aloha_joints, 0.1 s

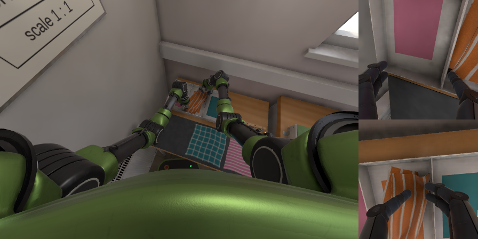R joints 9 31 56 39 -73 93, 695 -255 53, 13 -5 -99, -38 -93 0, 26, tips 0 -22 146, 12 21 146, -12 21 146. L joints -27 29 58 20 -87 95, 578 -21 40, 10 33 -94, -35 -87 -34, 118, tips 0 68 145, 12 -67 147, -12 -68 147. Torso joints 698. Base. Head -3 66. Camera 94 -5 877, 40 -2 -91, -5 -100 0
[-0.470, 0.514, 1.011, 0.350, -1.517, 1.654, 0.93, 0.000, 0.068, 0.145, 0.012, -0.067, 0.147, -0.012, -0.068, 0.147, 0.154, 0.536, 0.977, 0.677, -1.270, 1.626, 0.20, 0.000, -0.022, 0.146, 0.012, 0.021, 0.146, -0.012, 0.021, 0.146, 0.698, 0.000, 0.000, 0.000, -0.054, 1.152]

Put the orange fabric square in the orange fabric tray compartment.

[-0.472, 0.514, 1.008, 0.344, -1.514, 1.656, 0.93, 0.000, 0.067, 0.146, 0.012, -0.067, 0.146, -0.012, -0.067, 0.146, 0.154, 0.518, 1.067, 0.664, -1.327, 1.674, 0.21, 0.000, -0.022, 0.145, 0.012, 0.021, 0.146, -0.012, 0.021, 0.146, 0.698, 0.000, 0.000, 0.000, -0.055, 1.150]
